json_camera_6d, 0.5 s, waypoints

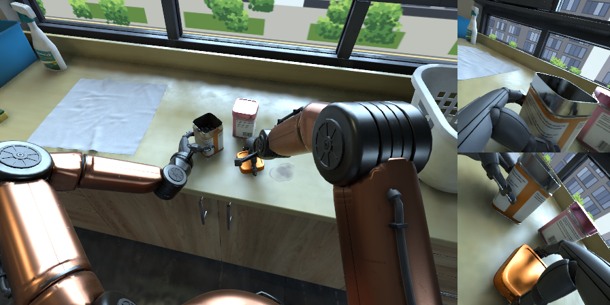R 68 24 796, -4 65 76, -21 -75 63, 81, tips 12 -11 103, 19 89 104, 6 89 105, -8 34 55. L -76 -40 806, 73 -23 65, 63 59 -50, 67, tips 13 0 105, 20 -80 105, 6 -80 105, -8 -37 47. Camera 1483, 0 -65 -76
{"right": {"position": [0.068, 0.024, 0.796], "rotation": [-0.977, 0.134, -0.163, -0.208, -0.746, 0.632], "gripper": 0.081, "thumb": [0.012, -0.011, 0.103], "index": [0.019, 0.089, 0.104], "middle": [0.006, 0.089, 0.105], "ring": [-0.008, 0.034, 0.055]}, "left": {"position": [-0.076, -0.040, 0.806], "rotation": [0.265, -0.775, -0.574, 0.631, 0.589, -0.505], "gripper": 0.067, "thumb": [0.013, 0.000, 0.105], "index": [0.020, -0.080, 0.105], "middle": [0.006, -0.080, 0.105], "ring": [-0.008, -0.037, 0.047]}}

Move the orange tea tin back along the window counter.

{"right": {"position": [0.083, -0.031, 0.719], "rotation": [-0.982, 0.122, -0.142, -0.185, -0.750, 0.635], "gripper": 0.081, "thumb": [0.012, -0.011, 0.103], "index": [0.019, 0.089, 0.104], "middle": [0.006, 0.090, 0.105], "ring": [-0.008, 0.034, 0.055]}, "left": {"position": [-0.076, -0.039, 0.806], "rotation": [0.265, -0.776, -0.573, 0.631, 0.589, -0.505], "gripper": 0.052, "thumb": [0.014, -0.038, 0.100], "index": [0.019, -0.060, 0.105], "middle": [0.005, -0.061, 0.103], "ring": [-0.008, -0.037, 0.047]}}
